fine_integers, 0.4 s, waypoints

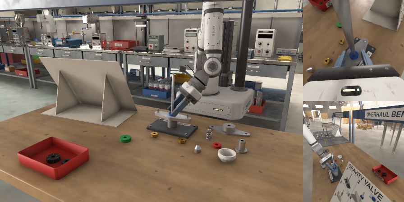R 457 16 80, 45 -51 -73, -76 -66 0, 47. Base. Camera 1275 421 420, -81 -50 -31, -52 85 -1
45705,1598,7958,24301,-11092,9573,4676,0,0,0

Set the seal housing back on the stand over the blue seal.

43911,4301,10238,24297,-11083,9581,6031,19,3,-3
